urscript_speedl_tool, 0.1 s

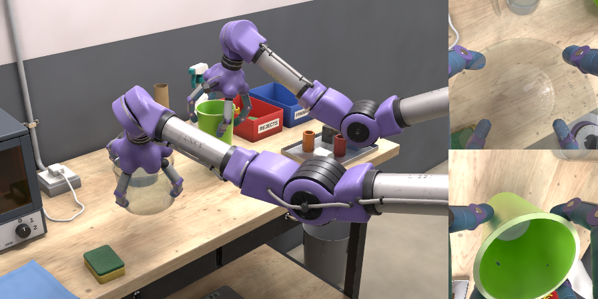R -35 634 1493, -26 95 16, -21 -21 96, 106, tips 0 -65 178, 61 -1 178, 0 61 178, -62 -1 179. L -202 647 1178, -7 84 53, 51 -43 75, 146, tips 0 80 178, 74 -5 178, 2 -86 179, -83 -2 179. Camera 1709, -1 44 90, 100 1 0

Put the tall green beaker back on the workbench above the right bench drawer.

speedl(in_tool([-0.094, 0.178, 0.054, -0.15, -0.04, 0.50]), a=5) # right
rq_move(136) # right
set_thumb([0.000, 0.000, 0.000]) # right
set_index([0.000, 0.000, 0.000]) # right
set_middle([0.000, 0.000, 0.000]) # right
set_ring([0.000, 0.000, 0.000]) # right
speedl(in_tool([-0.044, 0.118, 0.170, 0.17, 0.05, 0.08]), a=5) # left
rq_move(83) # left
set_thumb([0.000, 0.000, 0.000]) # left
set_index([0.000, 0.000, 0.000]) # left
set_middle([0.000, 0.000, 0.000]) # left
set_ring([0.000, 0.000, 0.000]) # left
